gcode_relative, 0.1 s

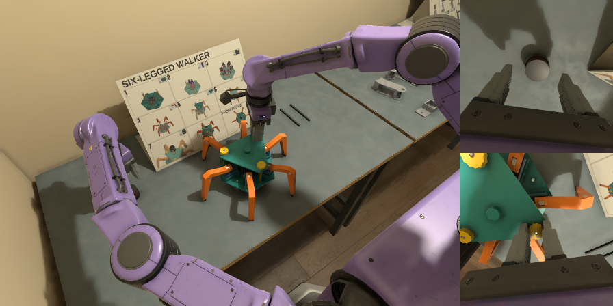R 552 -22 135, -2 0 -100, 91 -42 -2, 23. L 658 368 67, 0 -1 -100, 30 -95 0, 74. Base. Camera 100 361 745, 54 -34 -77, -55 -83 -2

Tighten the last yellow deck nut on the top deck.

T1 G91 G1 X0.0 Y0.0 Z0.0 A0.0 B0.0 C0.0 S9.2
